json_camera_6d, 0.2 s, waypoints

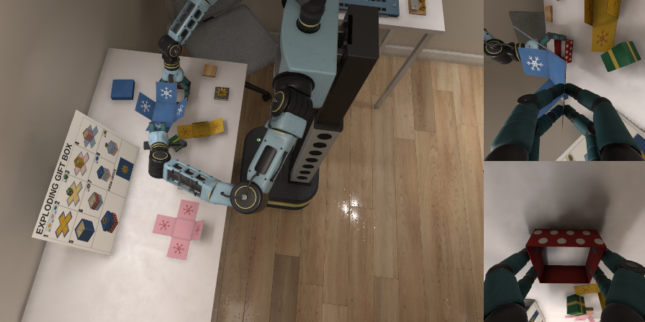R -276 -278 1494, -5 65 76, 100 8 0, 79, tips 19 -46 131, 19 49 131, -19 49 131, -19 -47 131. L -296 -115 1283, -20 -57 80, -5 82 57, 0, tips 19 6 130, 19 -5 131, -19 -7 130, -19 4 131. Base. Camera 2118, 2 -37 -93
{"right": {"position": [-0.276, -0.278, 1.494], "rotation": [0.063, -0.757, 0.650, 0.997, 0.083, 0.000], "gripper": 0.079, "thumb": [0.019, -0.046, 0.131], "index": [0.019, 0.049, 0.131], "middle": [-0.019, 0.049, 0.131], "ring": [-0.019, -0.047, 0.131]}, "left": {"position": [-0.296, -0.115, 1.283], "rotation": [0.978, -0.079, 0.191, -0.046, 0.819, 0.573], "gripper": 0.000, "thumb": [0.019, 0.006, 0.130], "index": [0.019, -0.005, 0.131], "middle": [-0.019, -0.007, 0.130], "ring": [-0.019, 0.004, 0.131]}, "base": [0.000, 0.000, 0.000]}

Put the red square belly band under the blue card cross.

{"right": {"position": [-0.276, -0.277, 1.495], "rotation": [0.064, -0.758, 0.649, 0.997, 0.083, -0.001], "gripper": 0.078, "thumb": [0.019, -0.047, 0.131], "index": [0.019, 0.050, 0.131], "middle": [-0.019, 0.050, 0.131], "ring": [-0.019, -0.048, 0.131]}, "left": {"position": [-0.296, -0.115, 1.283], "rotation": [0.978, -0.079, 0.191, -0.046, 0.818, 0.573], "gripper": 0.000, "thumb": [0.019, -0.007, 0.124], "index": [0.018, 0.018, 0.118], "middle": [-0.020, 0.013, 0.119], "ring": [-0.020, -0.017, 0.119]}, "base": [0.000, 0.000, 0.000]}
